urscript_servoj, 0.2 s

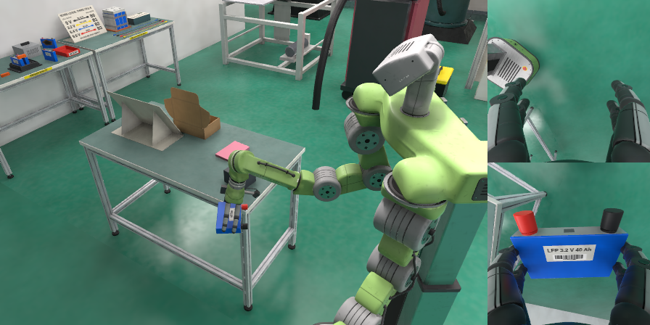R joints 3 -22 80 56 46 -126 -48, 529 -219 184, 22 0 -98, 0 100 0, 126, tips 19 -78 144, 18 81 142, -18 80 143, -18 -77 144. L joints 43 -1 41 75 62 -151 -121, 390 489 116, 0 0 -100, 76 64 0, 126, tips 18 74 147, 18 -74 147, -18 -74 146, -18 74 146. Torso joints 768. Base. Camera 436 848 1182, 2 -82 -58, -100 -1 -3
servoj([0.0590, -0.3801, 1.3958, 0.9721, 0.7964, -2.2057, -0.8443]) # right
rq_move(0) # right
set_thumb([0.019, -0.078, 0.144]) # right
set_index([0.018, 0.081, 0.142]) # right
set_middle([-0.018, 0.080, 0.143]) # right
set_ring([-0.018, -0.077, 0.144]) # right
servoj([0.7551, -0.0241, 0.7105, 1.3012, 1.0906, -2.6324, -2.1056]) # left
rq_move(0) # left
set_thumb([0.018, 0.074, 0.147]) # left
set_index([0.018, -0.074, 0.147]) # left
set_middle([-0.018, -0.074, 0.146]) # left
set_ring([-0.018, 0.074, 0.146]) # left
set_torso([0.768])
set_base([0.000, 0.000, 0.0000])

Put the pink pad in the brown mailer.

servoj([0.0598, -0.3834, 1.4029, 0.9733, 0.8015, -2.2121, -0.8409]) # right
set_thumb([0.019, -0.043, 0.151]) # right
set_index([0.018, 0.020, 0.149]) # right
set_middle([-0.018, 0.016, 0.148]) # right
set_ring([-0.018, -0.013, 0.148]) # right
servoj([0.7551, -0.0263, 0.7114, 1.3032, 1.0909, -2.6327, -2.1056]) # left
set_index([0.018, -0.074, 0.146]) # left
set_base([-0.010, -0.026, 0.0029])
